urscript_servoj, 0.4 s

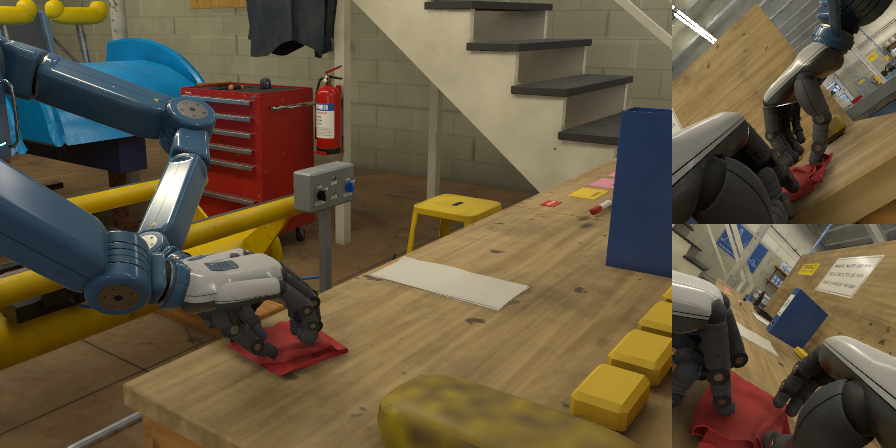R joints -55 107 17 113 -57 -21 148, 702 -429 896, 46 19 -87, 81 31 50, 31, tips 22 41 176, 30 93 178, 6 93 178, -18 94 173, -39 97 155. L joints 72 2 -115 94 -32 -60 115, 662 -350 870, 57 -51 -65, -48 43 -76, 0, tips 30 -64 113, 30 -80 181, 9 -62 106, -14 -57 94, -31 -55 85. Torso joints 380. Camera 681 -1382 1345, 10 96 -28, 99 -11 -1
servoj([-0.9667, 1.8685, 0.2907, 1.9746, -0.9956, -0.3707, 2.5875]) # right
rq_move(197) # right
set_thumb([0.022, 0.041, 0.176]) # right
set_index([0.030, 0.093, 0.178]) # right
set_middle([0.006, 0.093, 0.178]) # right
set_ring([-0.018, 0.094, 0.173]) # right
set_little([-0.039, 0.097, 0.155]) # right
servoj([1.2534, 0.0368, -2.0073, 1.6360, -0.5606, -1.0410, 2.0116]) # left
rq_move(255) # left
set_thumb([0.030, -0.064, 0.113]) # left
set_index([0.030, -0.080, 0.181]) # left
set_middle([0.009, -0.062, 0.106]) # left
set_ring([-0.014, -0.057, 0.094]) # left
set_little([-0.031, -0.055, 0.085]) # left
set_torso([0.380])

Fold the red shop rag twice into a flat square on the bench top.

servoj([-0.9795, 1.8545, 0.3109, 1.9461, -1.0557, -0.3462, 2.6388]) # right
rq_move(190) # right
set_thumb([0.020, 0.037, 0.177]) # right
set_ring([-0.018, 0.093, 0.173]) # right
set_little([-0.039, 0.096, 0.155]) # right
servoj([1.2480, 0.0354, -2.0095, 1.6283, -0.5740, -1.0404, 2.0189]) # left
set_thumb([0.030, -0.062, 0.114]) # left
set_index([0.031, -0.085, 0.181]) # left
